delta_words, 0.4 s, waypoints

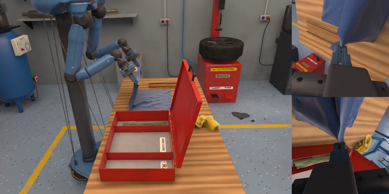R -94 601 1414, 52 86 -1, 79 -47 40, 2. L -87 601 1749, 51 86 -1, -86 51 2, 2. Base. Camera 834, -2 45 89, 100 4 0

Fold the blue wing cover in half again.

R left 2 up 1 tipaway 0 open 1 L left 2 up 1 tipaway 0 open 2 B507500499
